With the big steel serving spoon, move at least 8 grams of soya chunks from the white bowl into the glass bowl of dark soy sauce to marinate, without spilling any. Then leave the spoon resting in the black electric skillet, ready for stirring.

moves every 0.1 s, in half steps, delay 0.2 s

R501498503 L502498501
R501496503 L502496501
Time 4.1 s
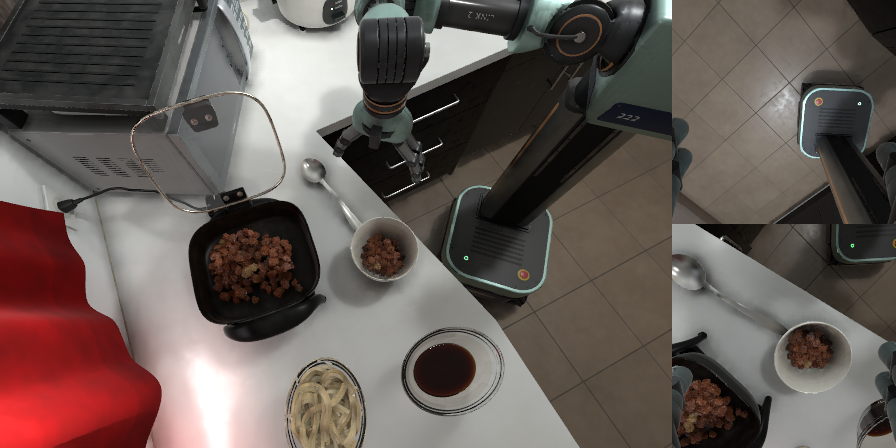C567 R511636336500600500595500467126t500425646i512574647m488574647e519611407 L711650284500600500405500532126t500575645i512426647m488426647e777578326

R502488504e500490500 L501488503e501492498
R503476502e500480500 L502478504e504484498
R503464502e500466500 L503466502e502470497
R502456501e500458500 L503458502e497456501
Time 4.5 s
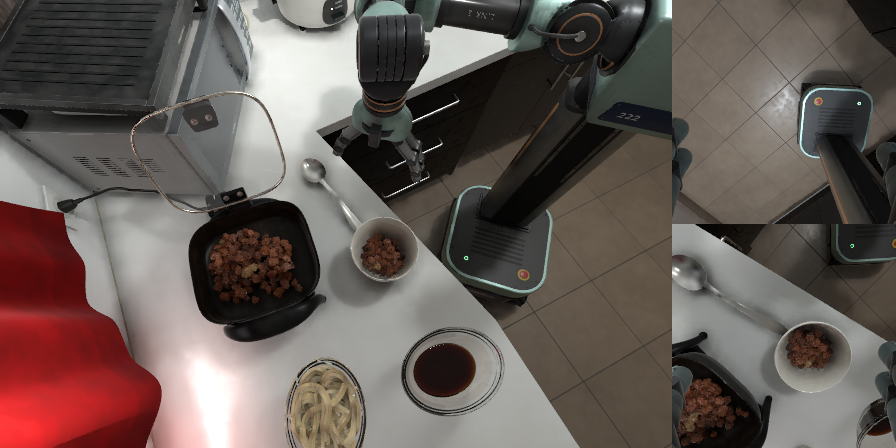C567 R511633336500600500595500467126t500425646i512574647m488574647e519609407 L711648284500600500405500532126t500575645i512426647m488426647e777576326

R501448503e501448503 L502448501e495444504
R501438503e505426510 L501438503e492432509
R501442503e505428510 L501442503e493438507
R502446501e501448503 L503448502e498448503
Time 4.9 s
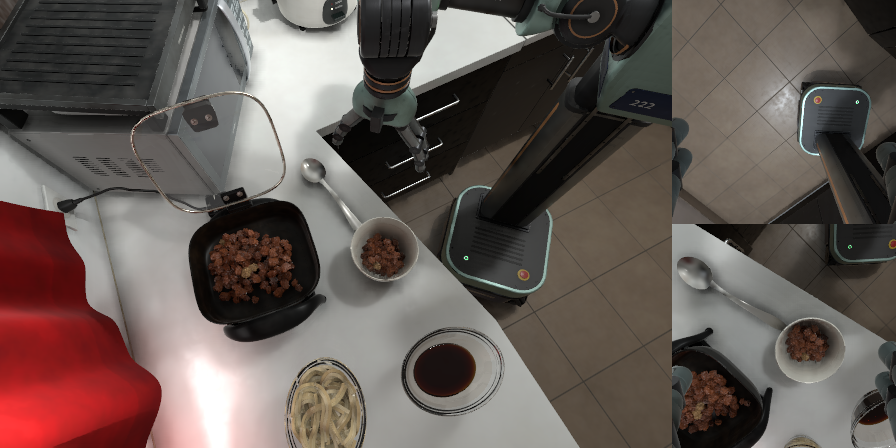C567 R511623336500600500595500467126t500425646i512574647m488574647e519598408 L711638284500600500405500532126t500575645i512426647m488426647e776565327

R503450499e500454500 L502452501e500452500
R503450499e500454500 L502452501e500452500
R502450501e500454500 L502452501e500452500
R502450501e501446503 L502450504e499452502
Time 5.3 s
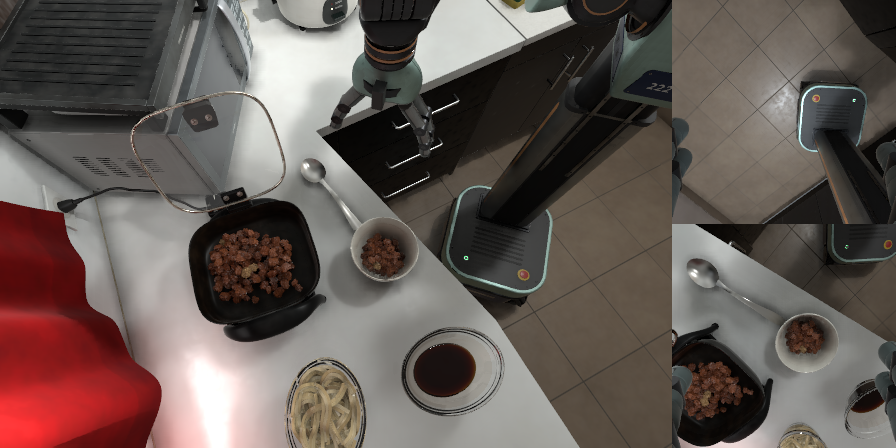C567 R511613336500600500595500467126t500425646i512574647m488574647e520587409 L711627284500600500405500532126t500575645i512426647m488426647e776554327

R502448501e501446503 L502448504e499448502
R501450503e498456499 L502452504e500452500
R502448501e500454500 L501452503e499452502
R502450501e499458497 L502452501e500452500
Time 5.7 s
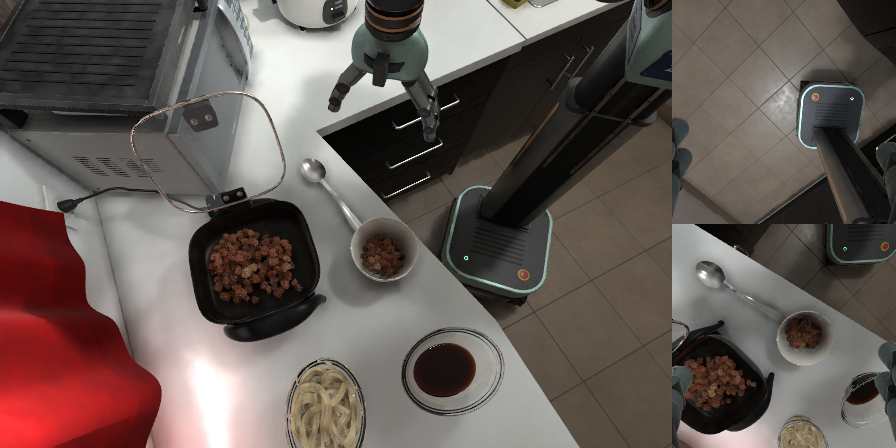C567 R511603336500600499595500467126t500425646i512574647m488574647e520577409 L711617285500600500405500532126t500575645i512426647m488426647e776544327

R502452501e499460497 L502452501e500452500
R503452499e500456500 L502452501e500452500
R502448501e500452500 L502450501e500452500
R502448501e500450500 L503450502e499450502
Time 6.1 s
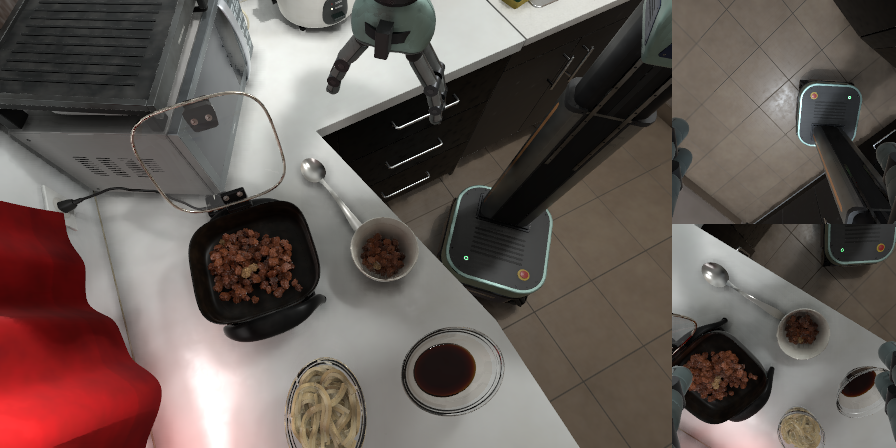C567 R511593336500600500595500467126t500425646i512574647m488574647e520567408 L711607284500600500405500532126t500575645i512426647m488426647e776535327

R502452501e498464496 L502454504e501456498
R501460503e496474491 L502462504e504468493
R502472501e498482492 L502472501e505478491
R502484501 L502484501e502486497
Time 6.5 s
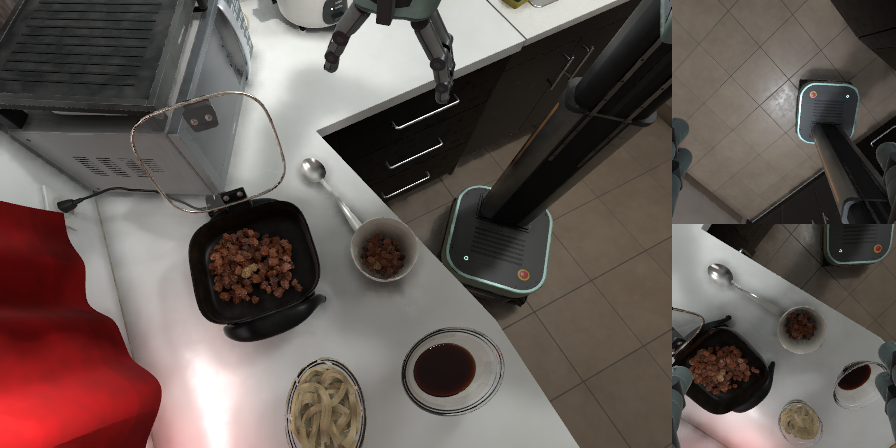C567 R511584336500600500595500467126t500425646i512574647m488574647e519559408 L711598285500600500405500532126t500575645i512426647m488426647e777526327

hold
hold
hold
hold
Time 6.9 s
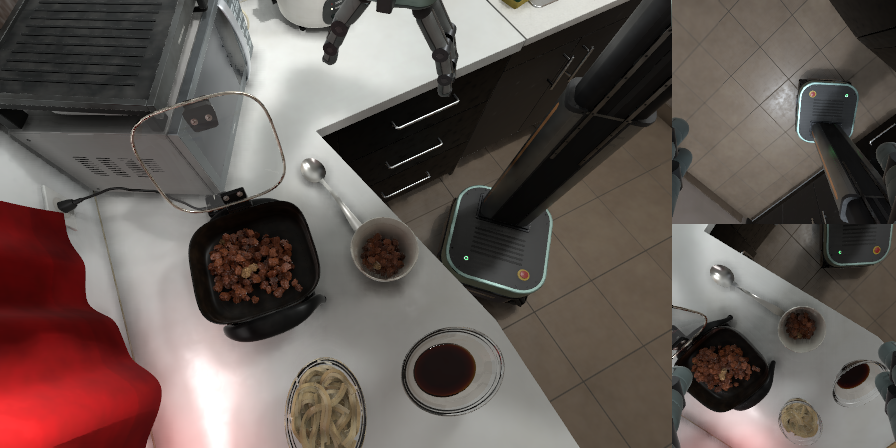C567 R511582336500600500595500467126t500425646i512574647m488574647e519557408 L711596284500600500405500532126t500575645i512426647m488426647e777524326

hold
hold
R505500503500498500500
R508502502499496497500
R512506503500494493500
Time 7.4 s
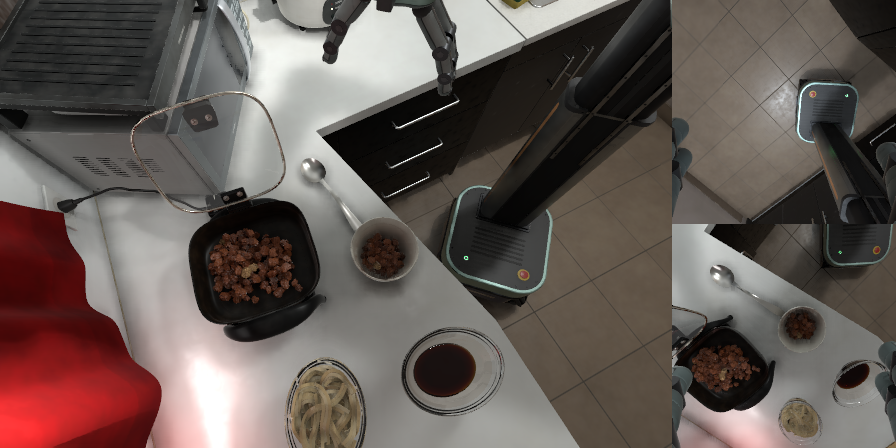C567 R511582336500600500595500467126t500425646i512574647m488574647e519557407 L711596284500600500405500532126t500575645i512426647m488426647e777524326

R517508503502492489500
R521512504501488487500e499500497
R525514501502486485500e502498504
R529516502502484482500
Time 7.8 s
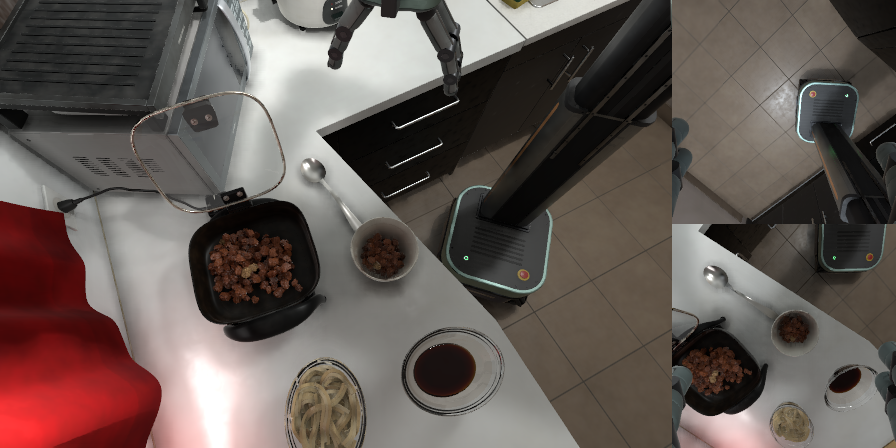C567 R513584336505600501596495472126t500425646i512574647m488574647e519558407 L711596284500600500405500532126t500575645i512426647m488426647e777524326

R535516500500480477500e498504499
R541518502500478474500e500502500
R543516503501478472500e501500503
R547518503498476468500e498504499
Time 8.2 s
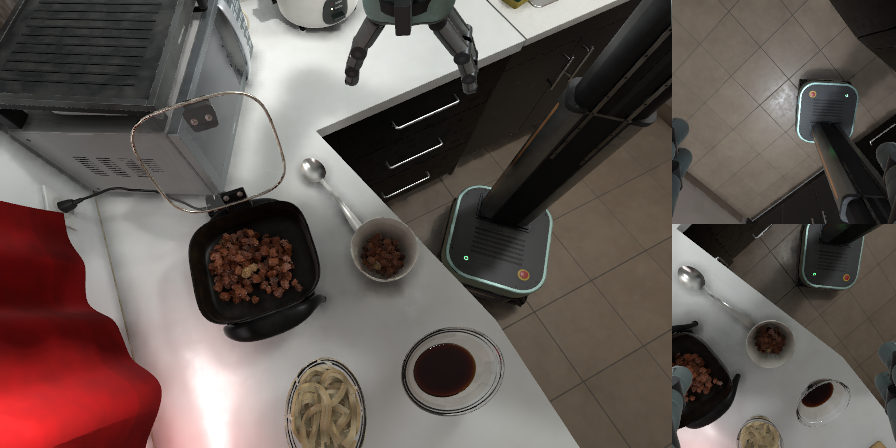C567 R520587336519598504597482485126t500425646i512574647m488574647e519559407 L711596284500600500405500532126t500575645i512426647m488426647e777524326

R552516504497476463500e499506497
R553514505495476462500e499506497
R556508504493476458500e498504496
R558506505492476455500e499506497
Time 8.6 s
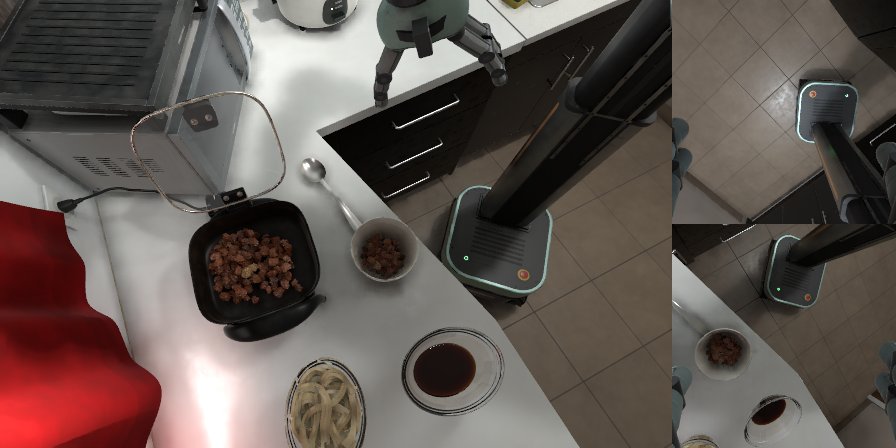C567 R530591336540591508592460501126t500425646i512574647m488574647e519559407 L711596284500600500405500532126t500575645i512426647m488426647e777524326

R559500503490478452500e500506500
R557496502487480449500e499506497
R554490500485484448500e500508500
R552484499482488445500e499508497
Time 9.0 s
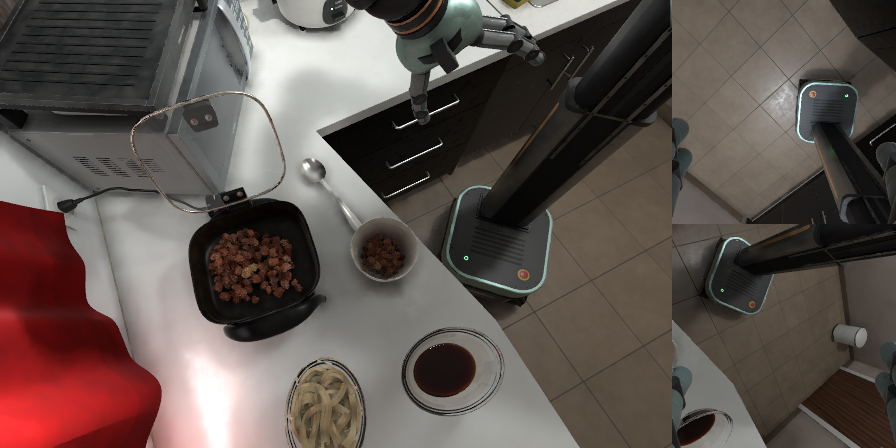C567 R542592336566575512572433518126t500425646i512574647m488574647e519560406 L711596284500600500405500532126t500575645i512426647m488426647e777524326

R547478496481492444500e499510502
R540472492477496441500e498508499
R534468486476502440500e500508500
R528464482473508441500e498508499
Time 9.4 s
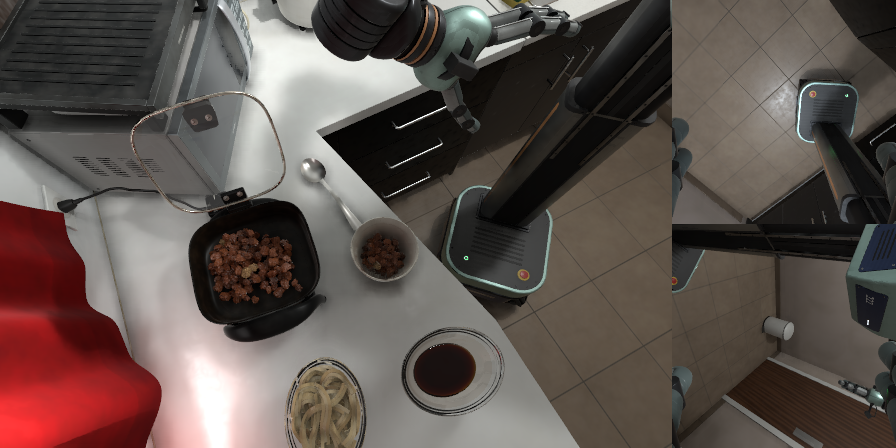C567 R553588335589545511540414533126t500425646i512574647m488574647e519562406 L711596284500600500405500532126t500575645i512426647m488426647e777524326

R519460477470514442500e500512500
R511456471467520442500e501512503
R504454467465526443500e501514503
R496452460464534445500e501516503
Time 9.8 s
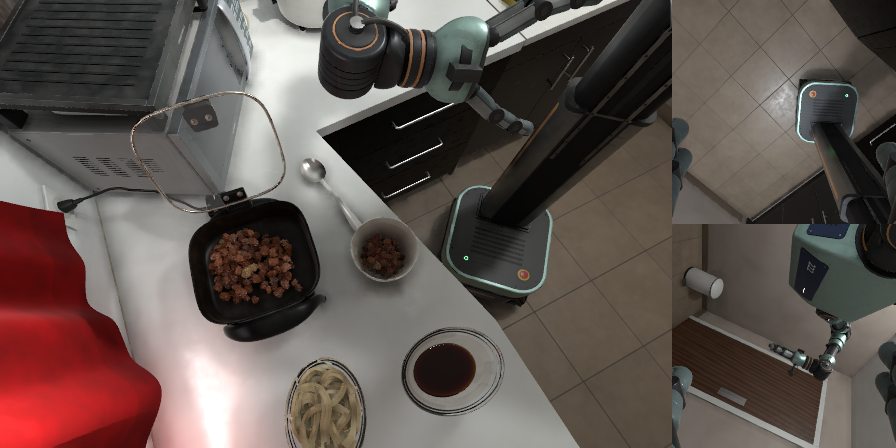C567 R558580330600506500506413549126t500425646i512574647m488574647e519564407 L711596284500600500405500532126t500575645i512426647m488426647e777524326

R485454456464542447500e502518504
R474458454465548450500e503518507
R463464454470554453500e504518505
R451474453477558458500e504518509
